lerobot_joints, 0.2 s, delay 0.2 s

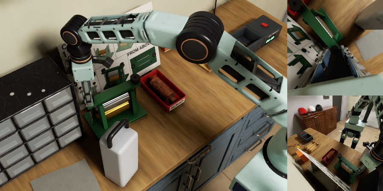R joints -25 54 -2 57 1 68 146, 625 262 1013, 0 0 -100, -84 55 -1, 44. Torso joints 431. Base. Camera -9 615 1876, 45 -44 -77, -68 -73 1
{"j1.pos": -24.7, "j2.pos": 54.2, "j3.pos": -1.8, "j4.pos": 57.4, "j5.pos": 1.3, "j6.pos": 68.4, "j7.pos": 146.5, "grip.pos": 32, "t1.pos": 430.7, "forward.pos": 0.0, "left.pos": 0.0, "turn_left.pos": 0.0}

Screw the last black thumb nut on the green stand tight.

{"j1.pos": -23.5, "j2.pos": 54.3, "j3.pos": 0.4, "j4.pos": 57.3, "j5.pos": -0.6, "j6.pos": 68.3, "j7.pos": 135.9, "grip.pos": 32, "t1.pos": 430.5, "forward.pos": 0.0, "left.pos": 0.0, "turn_left.pos": 0.0}
